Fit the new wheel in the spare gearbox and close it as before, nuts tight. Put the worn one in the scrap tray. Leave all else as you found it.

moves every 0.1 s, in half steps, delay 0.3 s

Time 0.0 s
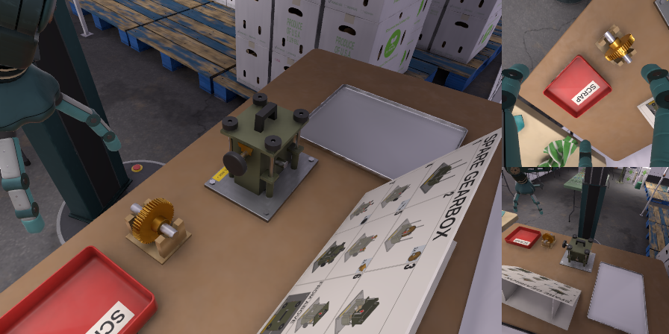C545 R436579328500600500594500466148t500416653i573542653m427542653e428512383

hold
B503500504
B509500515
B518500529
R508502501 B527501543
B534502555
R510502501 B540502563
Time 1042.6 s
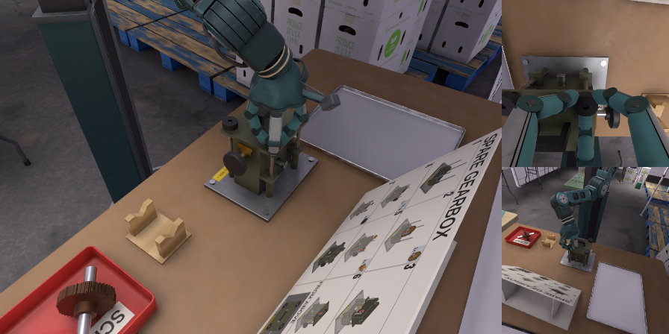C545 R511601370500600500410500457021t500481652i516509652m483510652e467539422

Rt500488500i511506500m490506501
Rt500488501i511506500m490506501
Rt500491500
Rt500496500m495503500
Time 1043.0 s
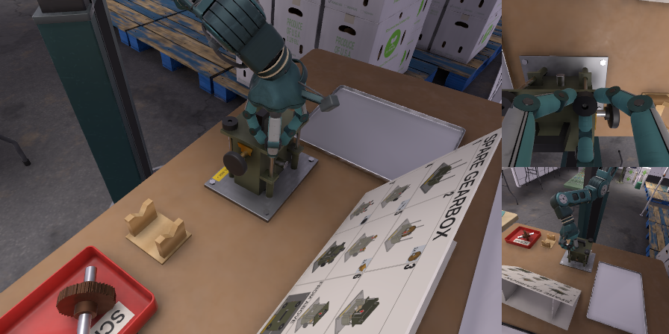C545 R511602370500600500410500457034t500475652i522513652m478513652e467539422

Ri502501500
Rm499501500
R500498502
R500496502
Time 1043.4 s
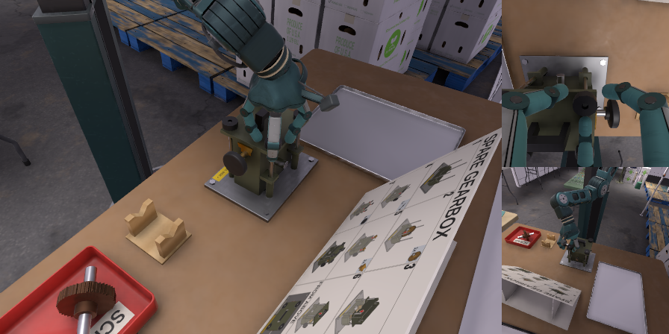C545 R511602370500600500410500457052t500466652i529517652m470517652e467539422

R500496500
hold
hold
hold
R498480500500498500500i499499500
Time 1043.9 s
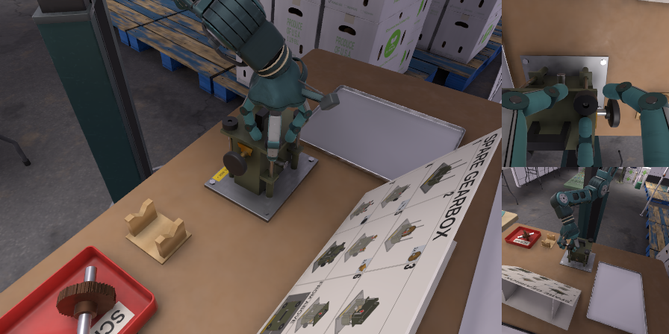C545 R511601370500600500410500457052t500466652i530517652m470517652e467539422

R496462502t500507498i490494497m510494497
R492458507500498500500t500501500i498499500m501499500
R485462511t500506499i492496498m507496498
R471470520t500515495i482490492m518490492
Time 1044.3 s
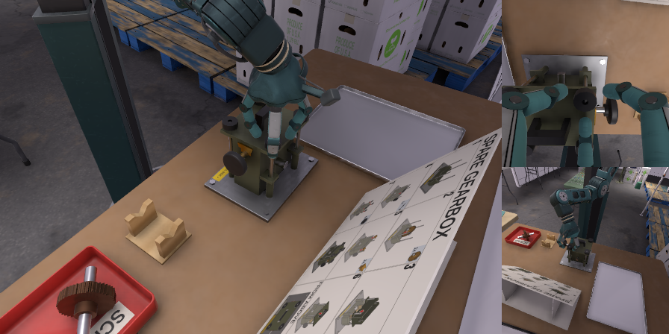C545 R510597370500600500410500456048t500467652i528516652m472516652e467540422

R456480530t500501500i498499500m502499500
R445492538500502500500t500495502i507504503m494504503
R439500543
R447510540
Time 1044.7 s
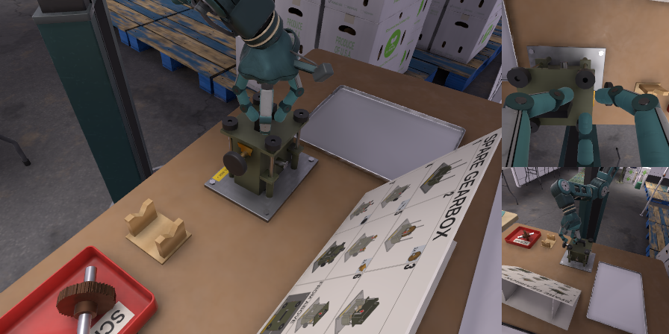C545 R504590374500600500410500455020t500478649i514508647m485509647e463543427

R458518533502496502500
R472528522502490502500
R483532511500486500500
R492532505500482500500
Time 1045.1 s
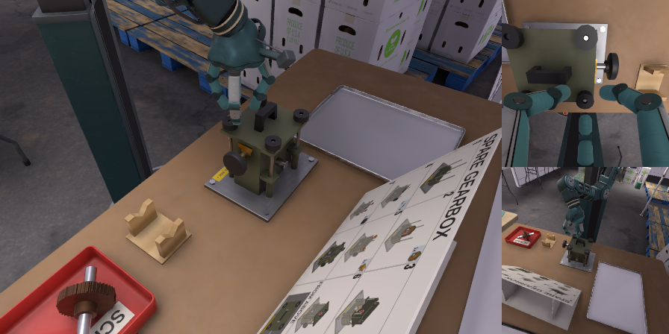C545 R492592383500600500411500455044t500469652i526515653m474515652e456549436

R498528502500482502500
R500524500500486500500
R500520500500490500500
R500510500500494500500
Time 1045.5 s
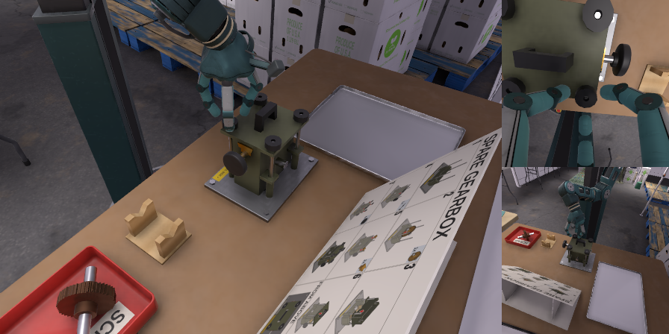C545 R490599385500600500417500445045t500469652i526515653m473515652e455549437

hold
R500500500
hold
Rt500502500i497498500m502499500
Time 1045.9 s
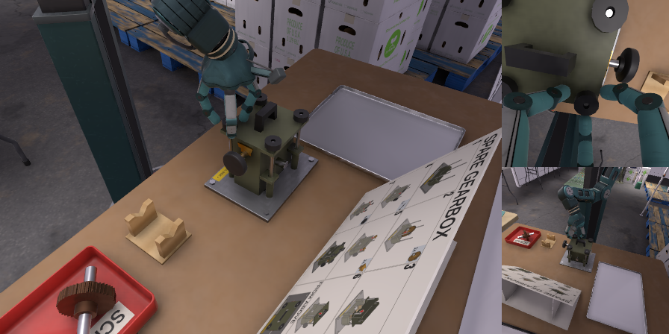C545 R490602384500600500420500440045t500469652i526515653m473515652e456549437

Rt500508500i492496500m507496500
Rt500512500i490494500m510494500
Rt500503499i495497498m504498499
Rt500507497i490494495m509495496
Rt500507497i489494495m510494495
R500500502500502500500t500509498i488493496m511494496
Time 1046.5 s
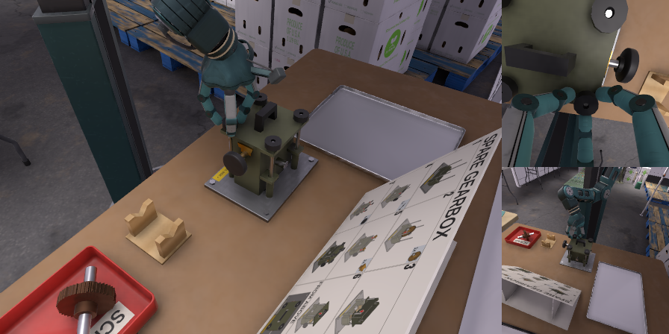C545 R490601384500600500420500440028t500478652i519511653m480511653e456549437

R500500502500514500500t500508498i487493495m511494496
R500500502500526500500t500508497i486492494m512493495
R500502502500530500500t500509496i485492493m513492494
R500502502500530500500t500510496i484491492m514492493
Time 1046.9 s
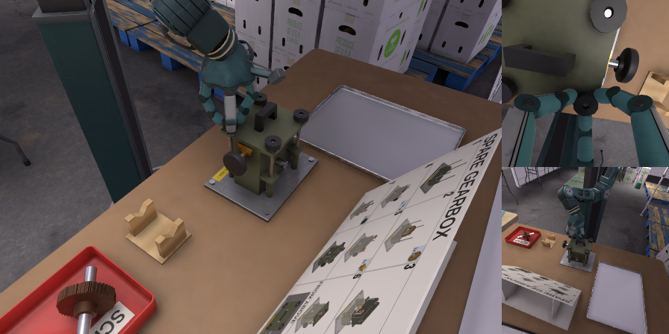C545 R490602384500600500417500444025t500480652i518510652m482511652e455549438

R500500502500520500500t500511495i483491491m515492492
Rt500512495i482490491m516491492
Rt500513494i481489490m517491491
Rt500514494i480489489m518490490
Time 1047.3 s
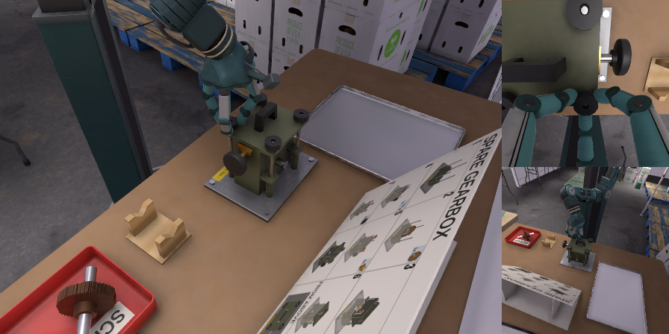C545 R490602384500600500408500461024t500480652i518510652m482510652e454550441

R500500500500502500500
R500500500500514500500t500515493i479488488m520489489
R500500500500526500500t500516492i478487487m521488488
R500500500500532500500t500517491i477487486m522488487
R500500500500530500500t500518491i476486485m522487487
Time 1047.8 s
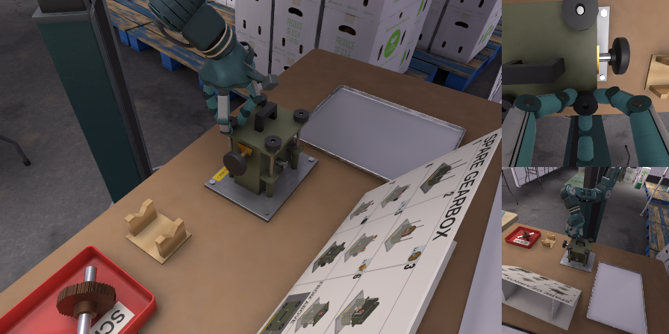C545 R490602384500600500406500466024t500480652i517510652m482510652e454551441

R500502500500518500500t500519491m523487486
Rt500519490i474485483m524486485
Rt500520489m525486484
Rt500521489i473484482m526485484
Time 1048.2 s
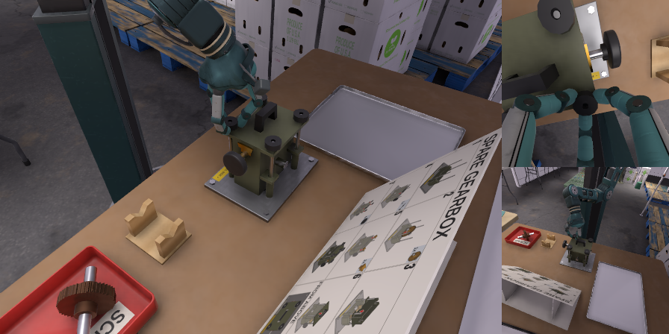C545 R490602384500600500401500484023t500480652i517510652m483510652e453552444

R502500500500504500500t500522489i472484481m527485483
R500500500500514500500t500522488i471483480m527484482
R500500500500526500500t500523488i470483479m528484481
R502500500500532500500t500524487i470483478m529483480
R500500500500530500500t500525486i469482477m530483479
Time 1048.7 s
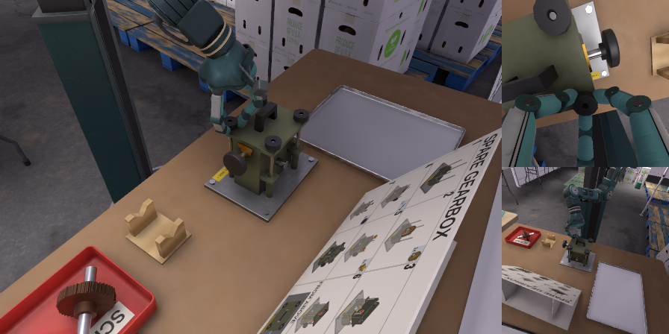C545 R490602384500600500401500489023t500480651i517510652m483510651e453552445

R500500500500518500500i468482476m531482478
Rt500526485i467481475m531482477
Rt500527484i467481474m532482476
hold
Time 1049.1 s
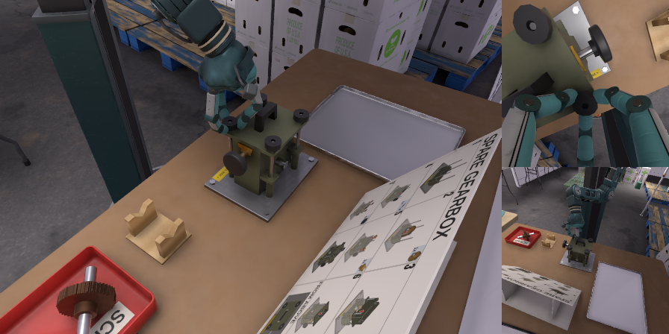C545 R490602384500600500400500509023t500480651i517510652m483510651e452553448

R500500500500504500500
R500500500500514500500
R500500500500526500500
R500500500498532500500
R500500500498530500500
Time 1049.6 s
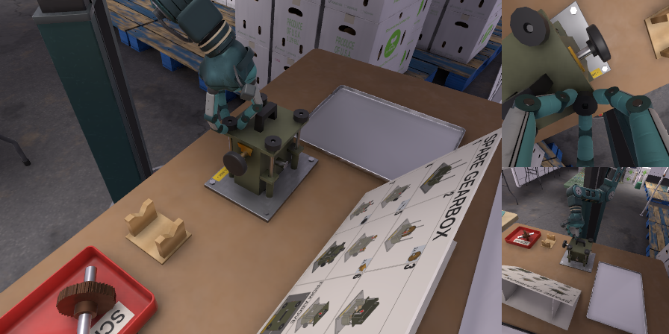C545 R490602384500600500401500514023t500480651i517510652m483510651e452553449

R500500500500518500500
hold
hold
R500500500500514500500
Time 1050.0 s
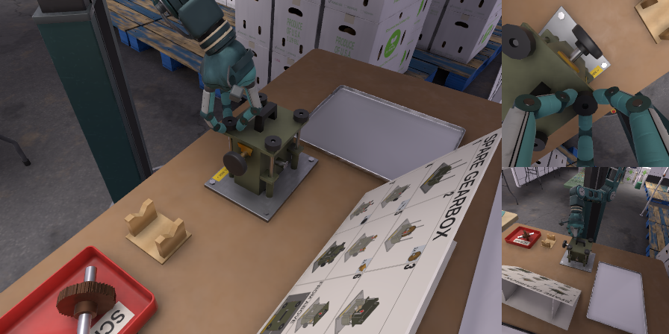C545 R490602384500600500406500533023t500480651i517510652m483510651e451553452

R500500500500528500500
R500500500500532500500
R500500500500530500500
R500500500500518500500
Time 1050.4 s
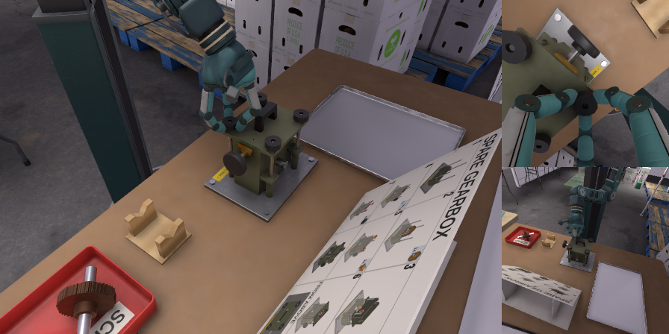C545 R490602384500600500409500542023t500480651i517510652m483510651e451554453

hold
R502500500500502500500
hold
hold
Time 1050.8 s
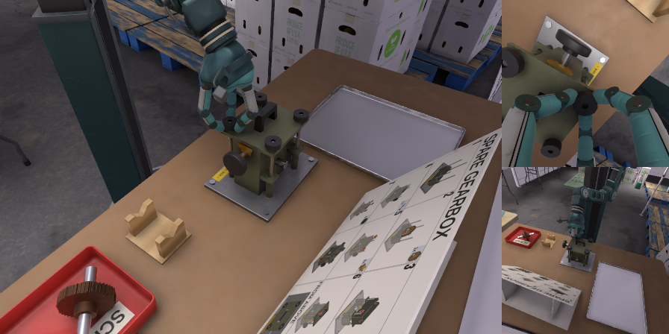C545 R490602384501600500416500555023t500480651i517510652m483510651e451554455

R500500500500514500500
R502500500500528500500
R502500500500532500500
R500500500500530500500
R500500500498520500500
